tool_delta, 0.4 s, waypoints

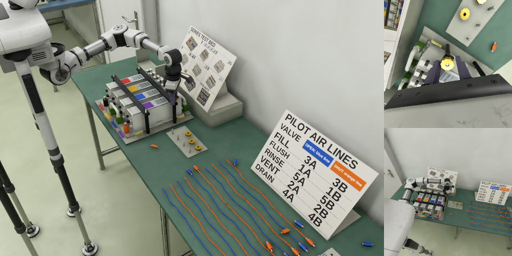R -82 929 1337, -1 100 0, -21 0 -98, 37. Base. Camera 1082, 0 64 77, 100 -1 0

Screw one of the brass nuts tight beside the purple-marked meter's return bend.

R500500500499501389500 B500500500
